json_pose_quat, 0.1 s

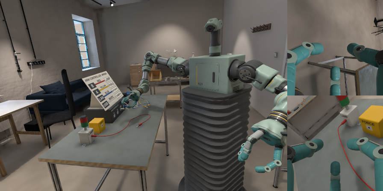R 453 -434 179, 91 31 -28, -7 -55 -83, 45, tips 0 -30 146, 26 15 147, -26 16 147. L 465 421 188, 78 -14 -62, 61 -11 79, 46, tips 0 31 147, 26 -15 146, -27 -15 146. Base. Camera 949 618 546, -51 -82 -27, -83 55 -9
{"right": {"position": [0.453, -0.434, 0.179], "rotation": [0.379, -0.749, 0.283, -0.463], "gripper": 0.045, "thumb": [0.000, -0.030, 0.146], "index": [0.026, 0.015, 0.147], "middle": [-0.026, 0.016, 0.147]}, "left": {"position": [0.465, 0.421, 0.188], "rotation": [0.336, 0.688, 0.578, 0.281], "gripper": 0.046, "thumb": [0.000, 0.031, 0.147], "index": [0.026, -0.015, 0.146], "middle": [-0.027, -0.015, 0.146]}, "base": [0.000, 0.000, 0.000]}

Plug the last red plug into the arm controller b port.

{"right": {"position": [0.405, -0.413, 0.129], "rotation": [0.379, -0.780, 0.362, -0.341], "thumb": [0.000, -0.031, 0.146], "index": [0.027, 0.015, 0.147], "middle": [-0.026, 0.015, 0.147]}}
